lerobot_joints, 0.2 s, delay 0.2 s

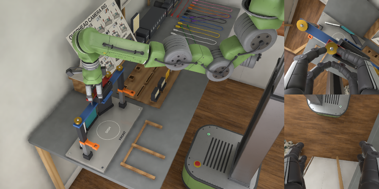R joints 89 -36 13 130 128 137 30, 84 -368 69, 0 0 -100, 98 17 0, 126, tips 18 -74 147, 18 74 147, -18 74 147, -18 -74 147. L joints 32 39 61 11 124 143 -147, 561 494 323, 0 0 -100, 51 -86 0, 21, tips 19 19 146, 18 -19 146, -18 -5 142, -18 5 141. Torso joints 732. Base. Camera 83 1096 1133, 29 -61 -73, -90 -43 0
{"right_j1.pos": 88.7, "right_j2.pos": -36.1, "right_j3.pos": 13.3, "right_j4.pos": 130.0, "right_j5.pos": 128.3, "right_j6.pos": 136.7, "right_j7.pos": 29.7, "right_grip.pos": 100, "right_thumb_x.pos": 18.4, "right_thumb_y.pos": -73.9, "right_thumb_z.pos": 146.7, "right_index_x.pos": 18.4, "right_index_y.pos": 73.7, "right_index_z.pos": 146.7, "right_middle_x.pos": -18.4, "right_middle_y.pos": 73.7, "right_middle_z.pos": 146.7, "right_ring_x.pos": -18.4, "right_ring_y.pos": -73.7, "right_ring_z.pos": 146.7, "left_j1.pos": 31.6, "left_j2.pos": 38.7, "left_j3.pos": 61.1, "left_j4.pos": 10.6, "left_j5.pos": 123.7, "left_j6.pos": 142.9, "left_j7.pos": -147.2, "left_grip.pos": 17, "left_thumb_x.pos": 18.6, "left_thumb_y.pos": 18.6, "left_thumb_z.pos": 146.3, "left_index_x.pos": 18.4, "left_index_y.pos": -18.6, "left_index_z.pos": 146.2, "left_middle_x.pos": -18.4, "left_middle_y.pos": -5.5, "left_middle_z.pos": 141.6, "left_ring_x.pos": -18.4, "left_ring_y.pos": 5.0, "left_ring_z.pos": 141.5, "t1.pos": 731.9, "forward.pos": 0.0, "left.pos": 0.0, "turn_left.pos": 0.0}

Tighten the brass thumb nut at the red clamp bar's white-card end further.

{"right_j1.pos": 88.6, "right_j2.pos": -36.3, "right_j3.pos": 13.4, "right_j4.pos": 129.8, "right_j5.pos": 128.6, "right_j6.pos": 136.2, "right_j7.pos": 30.1, "right_grip.pos": 100, "right_thumb_x.pos": 18.4, "right_thumb_y.pos": -73.8, "right_thumb_z.pos": 146.7, "right_index_x.pos": 18.4, "right_index_y.pos": 73.6, "right_index_z.pos": 146.7, "right_middle_x.pos": -18.4, "right_middle_y.pos": 73.6, "right_middle_z.pos": 146.7, "right_ring_x.pos": -18.4, "right_ring_y.pos": -73.6, "right_ring_z.pos": 146.7, "left_j1.pos": 31.9, "left_j2.pos": 39.1, "left_j3.pos": 60.8, "left_j4.pos": 10.1, "left_j5.pos": 124.3, "left_j6.pos": 142.1, "left_j7.pos": -156.5, "left_grip.pos": 1, "left_thumb_x.pos": 18.5, "left_thumb_y.pos": -4.6, "left_thumb_z.pos": 136.1, "left_index_x.pos": 22.4, "left_index_y.pos": 13.6, "left_index_z.pos": 130.1, "left_middle_x.pos": -18.4, "left_middle_y.pos": 10.5, "left_middle_z.pos": 132.5, "left_ring_x.pos": -18.4, "left_ring_y.pos": -11.0, "left_ring_z.pos": 132.3, "t1.pos": 732.9, "forward.pos": -0.1, "left.pos": 0.1, "turn_left.pos": 0.0}
